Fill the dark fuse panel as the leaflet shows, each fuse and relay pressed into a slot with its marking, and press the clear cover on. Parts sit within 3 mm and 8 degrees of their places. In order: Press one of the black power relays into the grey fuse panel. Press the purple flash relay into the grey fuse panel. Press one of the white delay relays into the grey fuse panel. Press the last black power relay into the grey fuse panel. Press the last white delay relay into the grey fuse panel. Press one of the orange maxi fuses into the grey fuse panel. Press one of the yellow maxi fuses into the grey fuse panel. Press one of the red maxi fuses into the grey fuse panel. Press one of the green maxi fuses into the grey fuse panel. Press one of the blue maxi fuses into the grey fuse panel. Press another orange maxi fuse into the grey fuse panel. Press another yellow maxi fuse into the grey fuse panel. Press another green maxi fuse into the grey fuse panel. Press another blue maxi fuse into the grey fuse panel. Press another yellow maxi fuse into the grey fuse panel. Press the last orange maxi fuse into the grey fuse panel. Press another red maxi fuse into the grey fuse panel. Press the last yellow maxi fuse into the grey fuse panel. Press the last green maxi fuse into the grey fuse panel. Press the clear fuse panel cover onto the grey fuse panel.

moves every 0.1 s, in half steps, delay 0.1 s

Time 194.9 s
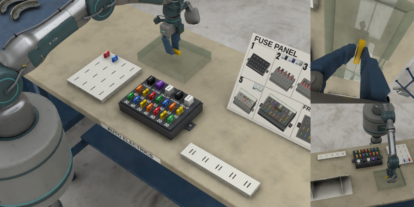C544 R495793632500600500565500576015e432691571

R496494498
R496476498
R497450497
R496420495
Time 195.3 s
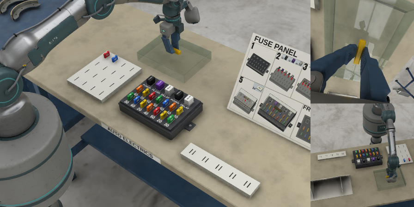C544 R495789632500600500565500576015e432688571

R495404488
R491408468
R487426442
R482454418
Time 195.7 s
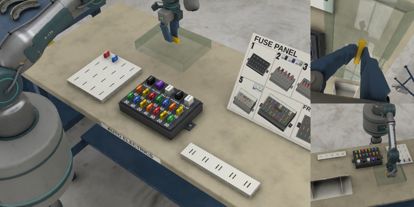C544 R494772626500600501565499576015e429672565

R479476405
R476492399
R476494399
R478494401
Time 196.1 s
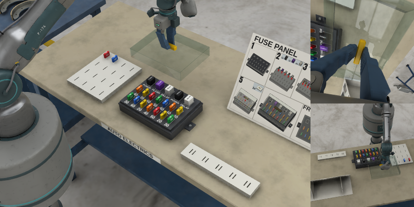C544 R491770606500600501565499576015e427656555

R478494400500500500500
R476496399
R476494399
R477494401
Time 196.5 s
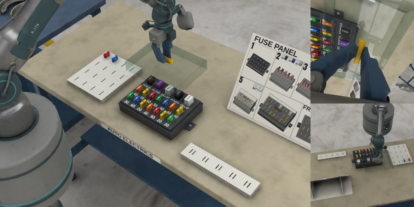C544 R487770585501600502565498576015e424645544

R477494401
R477496401
R478498405
R482510421
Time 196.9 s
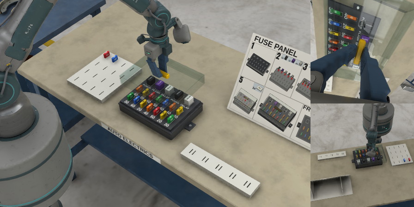C544 R483770565501600501565498576015e422638533

R487524442
R492534470
R494532490
R496518498
